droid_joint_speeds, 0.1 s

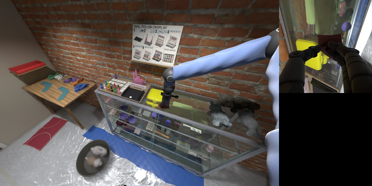R joints 110 36 -127 119 -66 -21 12, 750 -249 1145, 37 -16 -91, -84 37 -40, 18, tips 0 -23 177, 15 17 178, -15 17 178. Torso joints 945. Base. Head 0 40. Camera 143 -7 1770, 76 0 -65, 0 -100 0

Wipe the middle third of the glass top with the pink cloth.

[0.01, -0.02, 0.01, 0.02, -0.02, 0.01, 0.04, 0.97, 0.000, 0.106, -0.030, 0.000, -0.082, -0.020, 0.000, -0.082, -0.019, 0.000, 0.000, 0.000, 0.00, 0.00, 0.00]
